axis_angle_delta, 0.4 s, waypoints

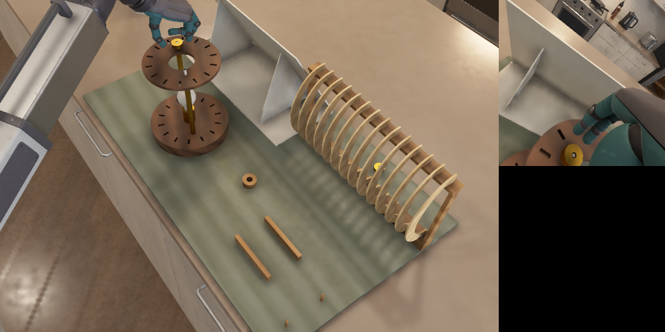R 726 337 1181, -1 0 -100, 99 -14 -1, 44, tips 15 16 122, 24 76 123, 6 74 123, -9 31 78, -18 32 70. Base. Camera 335 -505 1918, 35 49 -80, 82 -58 0

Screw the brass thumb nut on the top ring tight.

position: 0.0 0.0 -0.2; gripper: 4.1; thumb: 0.0 0.2 0.0; index: 0.0 -0.3 0.0; middle: 0.0 -0.2 0.0; ring: 0.0 0.0 -0.1; little: 0.0 0.0 0.1
